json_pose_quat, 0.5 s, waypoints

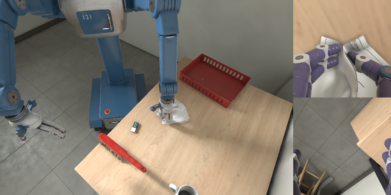R 670 -225 199, 2 0 -100, 0 100 0, 126, tips 0 -75 146, 12 74 147, -12 74 147. L 548 293 25, 1 0 -100, -96 -27 0, 8, tips 0 15 143, 12 -9 144, -12 -11 145. Camera 997 153 799, -60 6 -80, 13 99 -2
{"right": {"position": [0.670, -0.225, 0.199], "rotation": [0.012, 0.000, 1.000, 0.001], "gripper": 0.126, "thumb": [0.000, -0.075, 0.146], "index": [0.012, 0.074, 0.147], "middle": [-0.012, 0.074, 0.147]}, "left": {"position": [0.548, 0.293, 0.025], "rotation": [0.000, -0.795, 0.606, -0.004], "gripper": 0.008, "thumb": [0.000, 0.015, 0.143], "index": [0.012, -0.009, 0.144], "middle": [-0.012, -0.011, 0.145]}}

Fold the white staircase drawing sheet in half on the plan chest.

{"right": {"position": [0.671, -0.225, 0.199]}, "left": {"position": [0.548, 0.293, 0.034], "rotation": [0.000, -0.795, 0.606, -0.003], "gripper": 0.000, "thumb": [0.000, 0.008, 0.141], "index": [0.012, -0.003, 0.142], "middle": [-0.012, -0.004, 0.143]}}
